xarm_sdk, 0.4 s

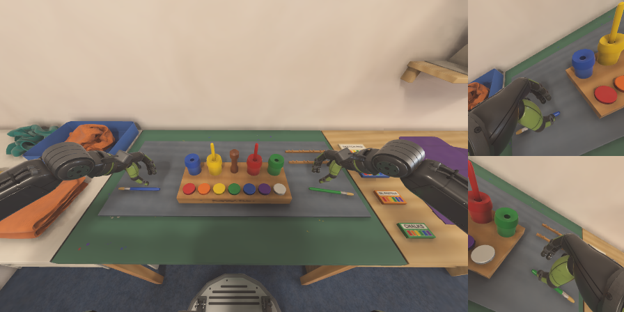R 440 -298 100, 0 19 -98, 100 0 0, 30, tips 15 24 124, 24 69 125, 7 70 125, -10 41 62, -22 40 55. L 434 297 97, -1 -21 -98, -100 1 1, 31, tips 15 -24 124, 24 -69 125, 6 -70 125, -10 -40 61, -22 -40 55. Base. Head 0 45. Camera 102 0 531, 71 0 -71, 0 -100 0
right.set_servo_cartesian([440.0, -298.4, 100.4, -179.8, -11.2, 90.2])
right.set_gripper_position(265)
right.move_thumb(14.6, 24.4, 124.1)
right.move_index(23.7, 69.0, 125.1)
right.move_middle(6.7, 69.8, 124.8)
right.move_ring(-10.1, 41.5, 62.4)
right.move_little(-21.9, 40.4, 55.2)
left.set_servo_cartesian([433.5, 296.6, 97.0, 179.3, -11.9, -90.5])
left.set_gripper_position(271)
left.move_thumb(14.7, -24.1, 124.2)
left.move_index(24.1, -69.3, 125.4)
left.move_middle(6.4, -70.0, 125.3)
left.move_ring(-10.1, -40.3, 61.5)
left.move_little(-22.0, -40.0, 55.1)
base.move(0.0, 0.0, 0.0)
head.move(0.0, 45.0)

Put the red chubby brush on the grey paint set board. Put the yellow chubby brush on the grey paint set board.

right.set_servo_cartesian([456.2, -256.0, 152.7, -179.9, -37.6, 89.7])
right.set_gripper_position(272)
right.move_thumb(14.6, 23.8, 124.1)
right.move_index(23.7, 69.6, 125.8)
right.move_middle(6.7, 69.6, 125.5)
right.move_ring(-10.0, 41.5, 65.5)
right.move_little(-22.0, 40.4, 57.6)
left.set_servo_cartesian([451.6, 254.2, 149.8, 179.5, -38.2, -90.2])
left.set_gripper_position(278)
left.move_thumb(14.7, -23.3, 124.3)
left.move_index(24.1, -69.5, 125.3)
left.move_middle(6.4, -70.7, 125.3)
left.move_ring(-10.0, -40.1, 64.8)
left.move_little(-21.6, -39.0, 60.0)
base.move(0.1, -0.2, 0.0)
